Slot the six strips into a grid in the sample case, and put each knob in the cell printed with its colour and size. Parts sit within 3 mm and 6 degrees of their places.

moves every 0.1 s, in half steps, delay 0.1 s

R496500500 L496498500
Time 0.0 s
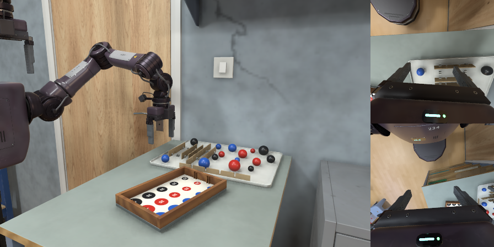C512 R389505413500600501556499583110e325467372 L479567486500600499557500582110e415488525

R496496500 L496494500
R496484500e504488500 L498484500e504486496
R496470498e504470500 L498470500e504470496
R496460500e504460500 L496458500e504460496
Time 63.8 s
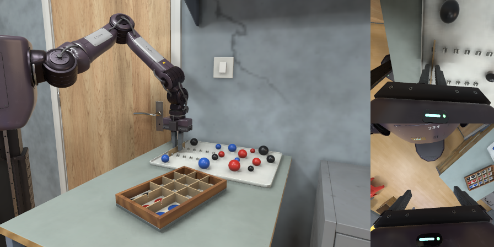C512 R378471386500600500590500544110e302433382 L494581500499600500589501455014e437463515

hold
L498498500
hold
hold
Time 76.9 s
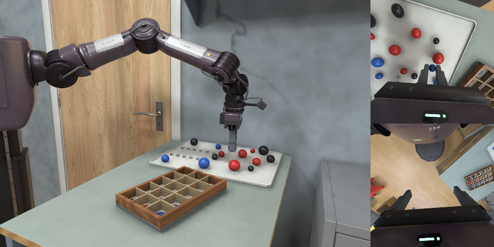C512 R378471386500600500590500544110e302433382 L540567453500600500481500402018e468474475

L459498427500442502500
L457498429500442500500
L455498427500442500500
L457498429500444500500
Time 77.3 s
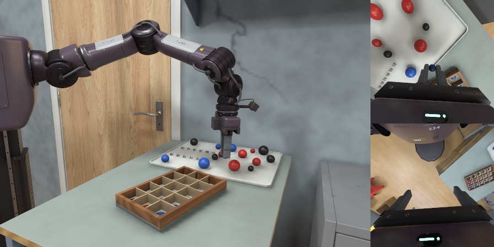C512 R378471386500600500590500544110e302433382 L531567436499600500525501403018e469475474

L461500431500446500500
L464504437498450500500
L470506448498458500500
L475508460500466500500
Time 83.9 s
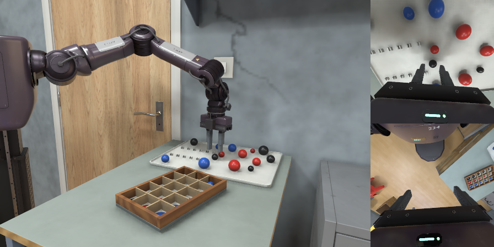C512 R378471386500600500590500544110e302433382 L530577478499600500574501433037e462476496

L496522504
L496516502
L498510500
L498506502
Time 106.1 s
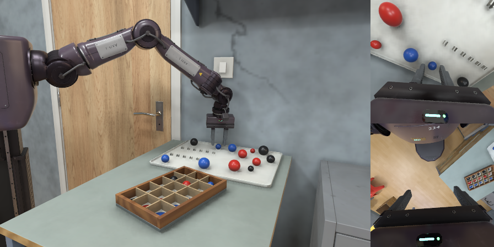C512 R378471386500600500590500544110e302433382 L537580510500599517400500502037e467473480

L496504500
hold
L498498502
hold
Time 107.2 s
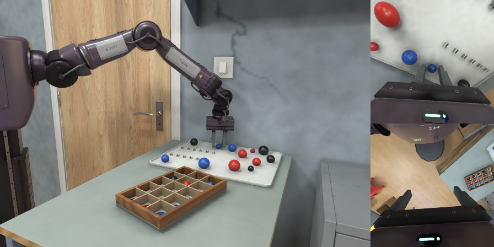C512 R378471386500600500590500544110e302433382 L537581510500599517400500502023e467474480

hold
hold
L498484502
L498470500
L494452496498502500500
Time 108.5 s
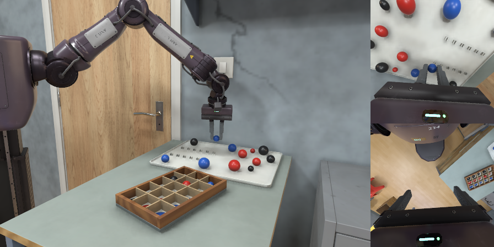C512 R378471386500600500590500544110e302433382 L530566482504599516402500522022e458454466

L473498402498518500500e490486473
L471498402498518502500e494492494
L473496404500518500500e500500504
L475498404500518500500e506508504
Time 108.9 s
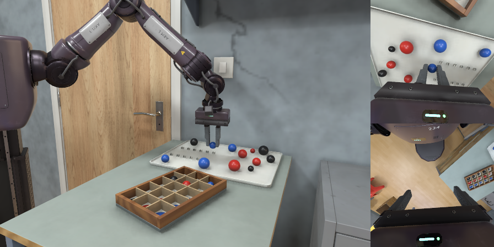C512 R378471386500600500590500544110e302433382 L524566457506599515407500537022e456451463

L475500402500518500500e512514499
L475500402500520500500e516520495
L475500404500520500500e521524491
L477498404500518500500e523528486
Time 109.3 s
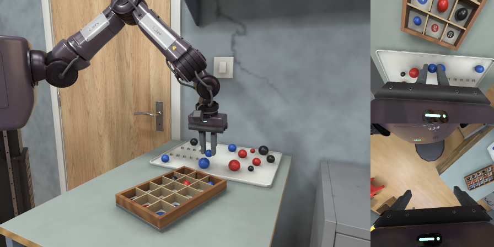C512 R378471386500600500590500544110e302433382 L519566438508599514413500549022e458455463

L477498404498518500500e518526469
L478500412498516500500e511520459
L477500422500514500500e511520459
L482504439500512500500e510518465
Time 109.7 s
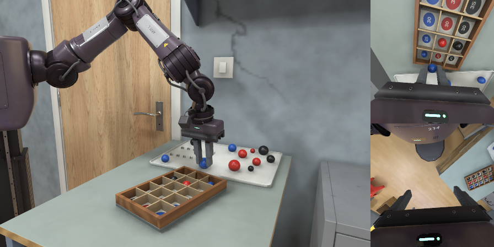C512 R378471386500600500590500544110e302433382 L514567415510599513421500561022e461459456

L485510453498510500500e510520469
L490512465498508500500e509520479
L491514479500506500500e509520483
L495512490
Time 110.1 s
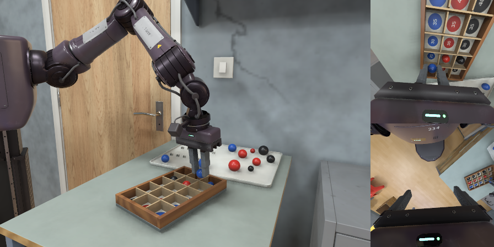C512 R378471386500600500590500544110e302433382 L512569407511599512425500566022e463463451

L496508496
hold
hold
hold
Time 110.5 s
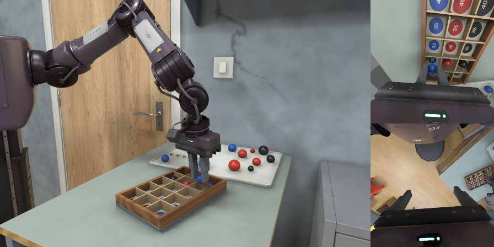C512 R378471386500600500590500544110e302433382 L511571406511599512425500566022e463464451

hold
hold
L498506502
L498514502
L498514502
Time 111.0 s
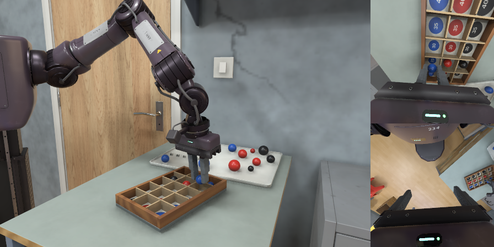C512 R378471386500600500590500544110e302433382 L511573406511599512425500566022e464465450

L498510502
L498506502
L496504502
hold
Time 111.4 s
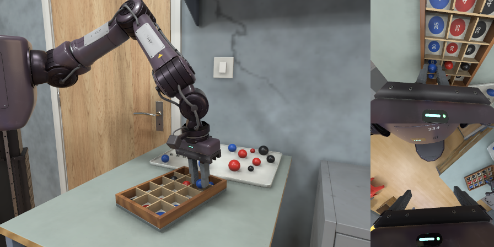C512 R378471386500600500590500544110e302433382 L512575407511599512425500566022e464466450

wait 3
L498498502
L498502502
L498506500
L498510500
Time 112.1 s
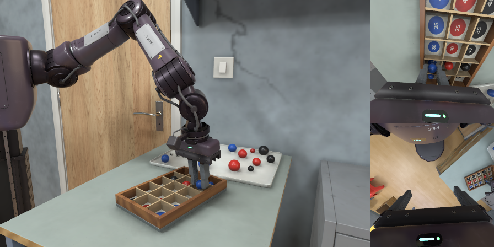C512 R378471386500600500590500544110e302433382 L512576407511599512425500566022e464466449

L498510500
hold
hold
L496498502
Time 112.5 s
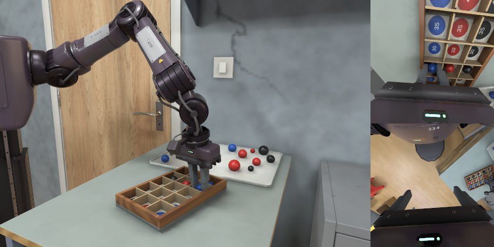C512 R378471386500600500590500544110e302433382 L512578406511599512425500566022e465467449

hold
hold
hold
L498496502500502500514
L498496502500502500503
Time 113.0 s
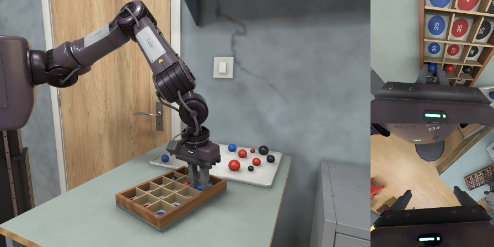C512 R378471386500600500590500544110e302433382 L512578407511599512425500567022e465467449

hold
hold
L498498500
hold
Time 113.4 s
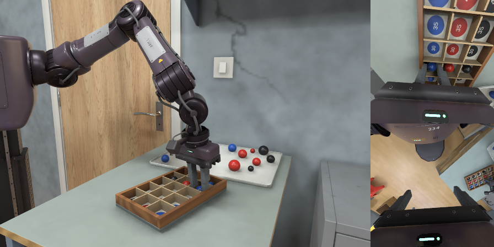C512 R378471386500600500590500544110e302433382 L512578407511599512426500567025e465467449

hold
hold
hold
L498498500500500500496
hold
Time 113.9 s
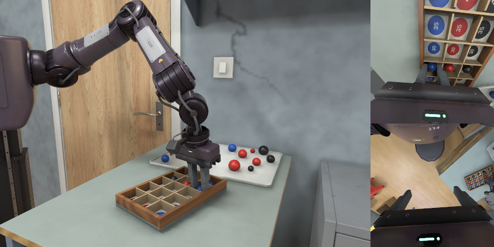C512 R378471386500600500590500544110e302433382 L512578406511599512426500567021e465467449

hold
hold
L496486502
L496474504
L495466508498496500500
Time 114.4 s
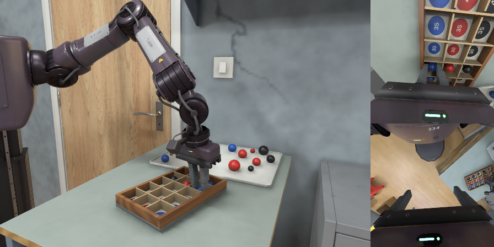C512 R378471386500600500590500544110e302433382 L512576406511599512426500567021e464466450

L493462514498492500521
L484462533498486500500
L474466554498478502500
L465476576496472504500
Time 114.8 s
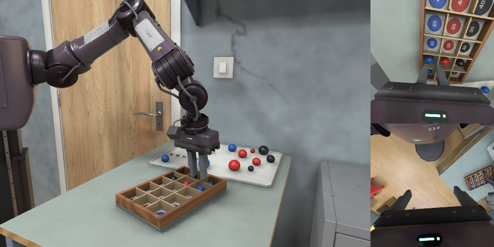C512 R378471386500600501590500544110e302433382 L509569412509599511420501560029e463461460

L460486589496470504500
L457494593496468502500
L455498593496468502500
L453500593496468504500
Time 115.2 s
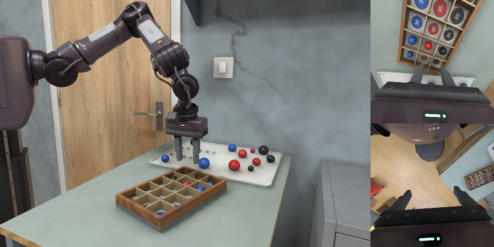C512 R378471387500600500590500544110e302433382 L501566431505599509408501540042e460462483

L453498593496468502500
L453496593494468502500
L454496591494468502500
L458500585496470502500
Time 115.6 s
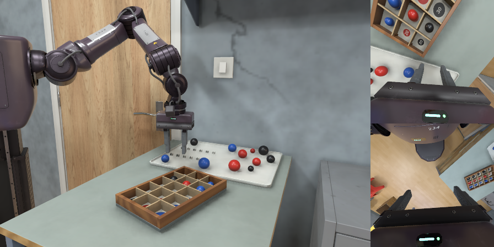C512 R378471386500600501590500544110e302433382 L492566452501600505401500516042e447458501

L463504578496472502500
L470508562496478500500
L479512547498484500500
L484514533498488500500
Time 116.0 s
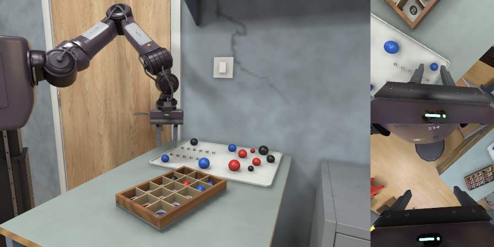C512 R378471386500600500590500544110e302433382 L485568469500600502400500495042e437455508

L489516521498490500500
L493514512
L496510506500498500500
L498504502
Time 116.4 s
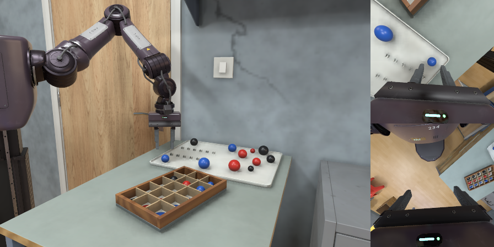C512 R378471386500600500590500544110e302433382 L483571471500600501400500490042e437456509

hold
hold
hold
L498508498
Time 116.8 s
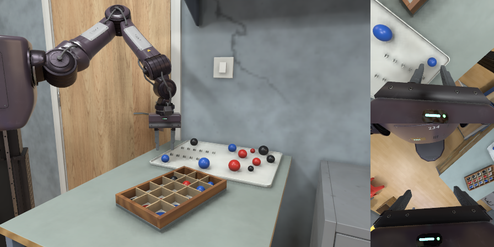C512 R378471386500600500590500544110e302433382 L483572471500600501400500490042e437456509

L498520498
L498524498
L498524500
L498520500
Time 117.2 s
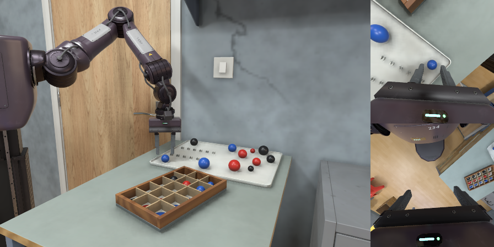C512 R378471386500600500590500544110e302433382 L483577471500600501400500490042e440458509

L498514502
L498510502
L498506500
hold
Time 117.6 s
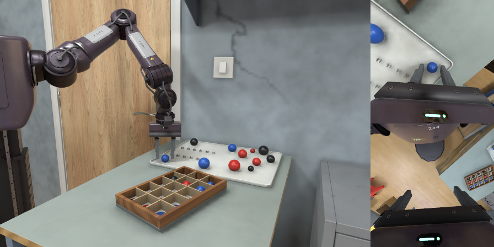C512 R378471386500600500590500544110e302433382 L484580471500600501400500490042e442460508

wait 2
L498498502500500500460
L498498502500500500460
L498498502500500498460
hold
L496498500500500500500
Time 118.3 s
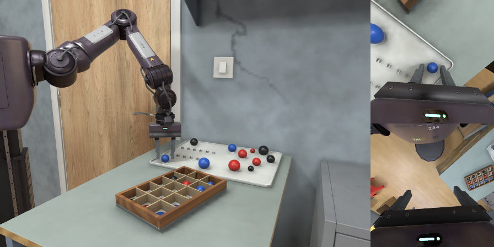C512 R378471386500600500590500544110e302433382 L484580471500600501400501490028e442460508

L496498500500500500472
hold
hold
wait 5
L498484502
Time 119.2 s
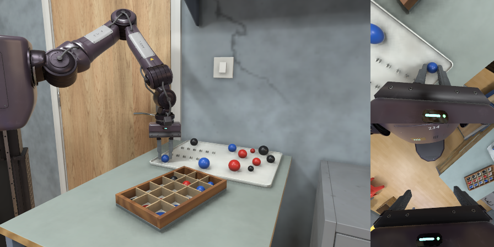C512 R378471386500600500590500544110e302433382 L484580471500600501400500490027e442460508

L498470500
L498454494
L501444484
L509446457
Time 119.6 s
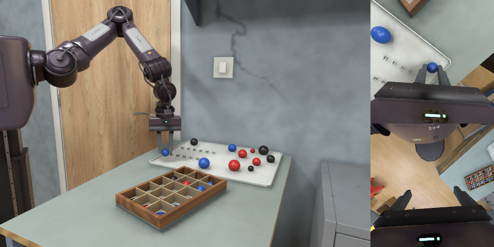C512 R378471386500600500590500544110e302433382 L484571469501600501400501490027e438456509

L517458427
L524478409e558528472
L529492404
L527498404
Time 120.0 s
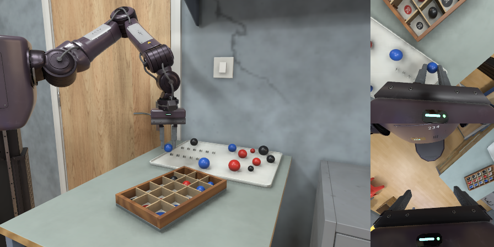C512 R378471386500600500590500544110e303433382 L489565450500600501400500490027e448460502

L523498403
L522498407
L524498411
L524498413
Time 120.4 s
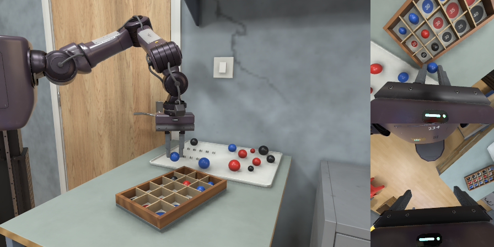C512 R378471386500600500590500544110e302433382 L496565426500600501401500490027e462470490

L524500417e530502420
L522500417e516478407
L520498417e509476404
L517500423
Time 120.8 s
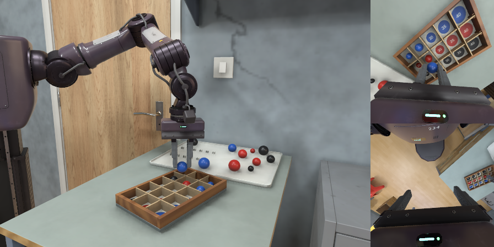C512 R378471386500600500590500544110e302433382 L501566408500600502401500490027e466468471

L514504437
L511508455
L506512470
L503512482
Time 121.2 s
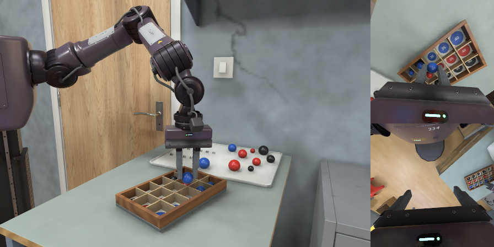C512 R378471386500600500590500544110e302433382 L504569398500600501401500490027e466468458

L501510492
L498506500
hold
L496498502
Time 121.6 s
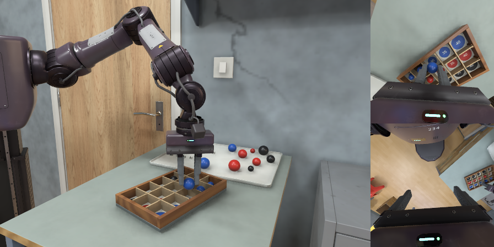C512 R378471386500600500590500544110e302433382 L504570398500600501400500490027e467469457

hold
hold
L496508502
L496518502
L498518500
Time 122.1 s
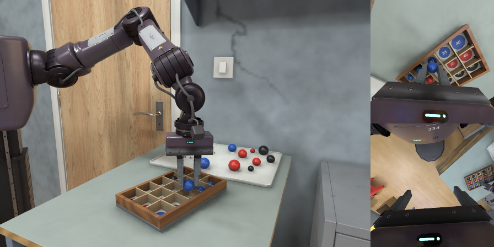C512 R378471386500600500590500544110e302433382 L504573398500600501400500490027e467470456

L498514500
L498510502
L496506502
hold
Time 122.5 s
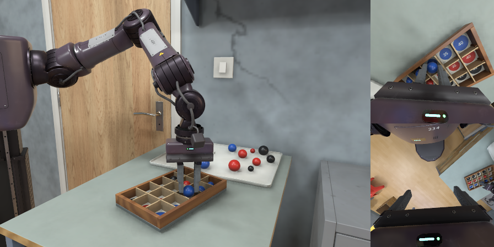C512 R378471386500600500590500544110e302433382 L504576398500600501400500490027e468471456

hold
hold
L498498500500500500515
L498498500500500500505
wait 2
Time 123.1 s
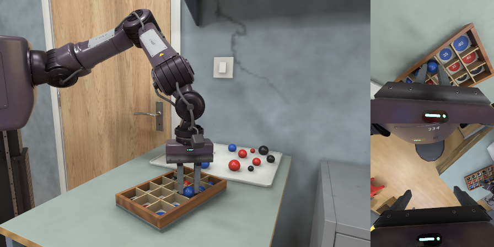C512 R378471386500600500590500544110e302433382 L504576397500600501400500490027e468471455

hold
hold
hold
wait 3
L498484504
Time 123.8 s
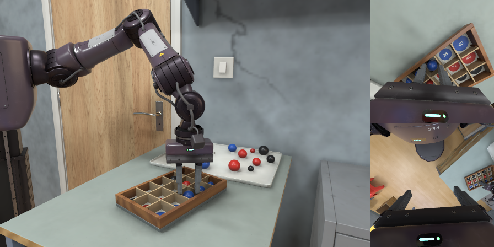C512 R378471386500600500590500544110e302433382 L504576397500600501400500490032e468471455

L497470508500500500515
L496462524
L499462548502498500500
L503470572504498500500
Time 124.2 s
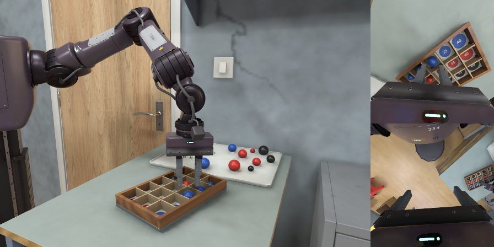C512 R378471386500600501590500544110e302433382 L504570401500600501401500490043e467468462

L504480590506498500500
L503490598506498500500e497510568
L505496603506498500500e495516572
L503500606506498500500e489512565
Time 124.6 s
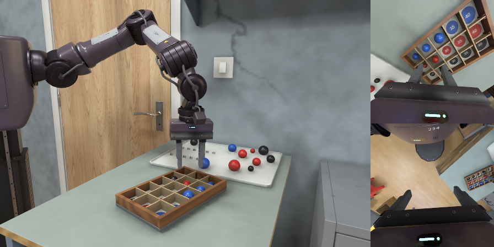C512 R378471386500600500590500544110e302433382 L506566421500600505401500488047e466469478

L501500606506498500500e482502561
L501498604506498500500e476490551
L501496604506498500500
L501496604506498500500
